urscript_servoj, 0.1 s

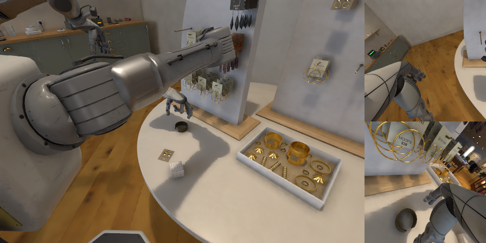R joints 78 59 -91 93 -104 101 -27, 560 -335 106, -1 1 -100, -22 -97 -1, 89, tips 10 -2 134, 25 103 137, 6 104 135, -11 43 72. L joints 96 39 -59 97 -112 97 -107, 597 -15 392, 0 0 -100, -100 0 0, 104, tips 9 10 133, 25 -112 135, 6 -113 135, -11 -113 131. Torso joints 680. Camera -167 -401 584, 81 6 -59, 4 -100 -4
servoj([1.3610, 1.0302, -1.5826, 1.6237, -1.8230, 1.7675, -0.4658]) # right
rq_move(36) # right
set_thumb([0.010, -0.002, 0.134]) # right
set_index([0.025, 0.103, 0.137]) # right
set_middle([0.006, 0.104, 0.135]) # right
set_ring([-0.011, 0.043, 0.072]) # right
servoj([1.6832, 0.6835, -1.0245, 1.6855, -1.9614, 1.6931, -1.8605]) # left
rq_move(0) # left
set_thumb([0.009, 0.010, 0.133]) # left
set_index([0.025, -0.112, 0.135]) # left
set_middle([0.006, -0.113, 0.135]) # left
set_ring([-0.011, -0.113, 0.131]) # left
set_torso([0.680])

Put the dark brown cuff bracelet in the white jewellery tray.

servoj([1.3198, 0.9863, -1.5999, 1.5414, -1.8699, 1.7191, -0.4827]) # right
rq_move(54) # right
set_thumb([0.010, 0.009, 0.135]) # right
set_index([0.025, 0.105, 0.136]) # right
set_middle([0.006, 0.099, 0.135]) # right
set_ring([-0.011, 0.043, 0.071]) # right
servoj([1.6835, 0.6839, -1.0242, 1.6878, -1.9612, 1.6940, -1.8586]) # left
